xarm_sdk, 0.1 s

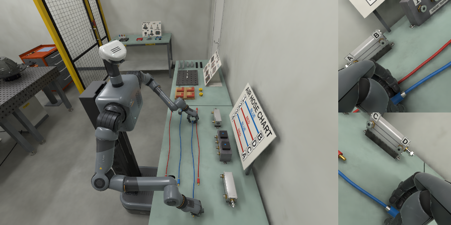R 475 -419 16, 1 0 -100, 100 1 1, 28, tips 17 25 123, 26 69 125, 6 69 125, -13 40 66. L 472 286 17, 0 0 -100, -100 0 0, 23, tips 16 -27 124, 25 -66 124, 6 -66 124, -13 -40 66. Base. Camera 458 -774 1012, -13 76 -64, 99 11 -8
right.set_servo_cartesian([475.3, -418.8, 16.4, 179.7, 0.0, 90.3])
right.set_gripper_position(245)
right.move_thumb(17.2, 24.9, 123.5)
right.move_index(25.5, 69.1, 125.0)
right.move_middle(5.6, 69.2, 124.8)
right.move_ring(-13.1, 40.3, 66.4)
left.set_servo_cartesian([472.5, 285.7, 16.5, -180.0, 0.0, -90.1])
left.set_gripper_position(203)
left.move_thumb(16.2, -26.9, 123.8)
left.move_index(25.3, -66.3, 124.2)
left.move_middle(5.6, -66.3, 124.1)
left.move_ring(-13.1, -40.1, 66.5)
base.move(0.0, 0.0, 0.0)

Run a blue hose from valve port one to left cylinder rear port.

right.set_servo_cartesian([475.1, -418.9, 14.6, 179.8, 0.0, 90.3])
right.set_gripper_position(166)
right.move_thumb(17.2, 29.9, 123.5)
right.move_index(24.5, 63.1, 125.0)
right.move_middle(5.6, 63.2, 124.8)
right.move_ring(-13.1, 40.3, 65.8)
left.set_servo_cartesian([472.4, 286.0, 14.5, -180.0, 0.0, -90.0])
left.set_gripper_position(134)
left.move_thumb(17.2, -32.9, 123.8)
left.move_index(25.3, -63.3, 125.2)
left.move_middle(5.6, -62.2, 125.1)
left.move_ring(-13.1, -40.1, 67.2)
base.move(0.1, 0.0, 0.0)
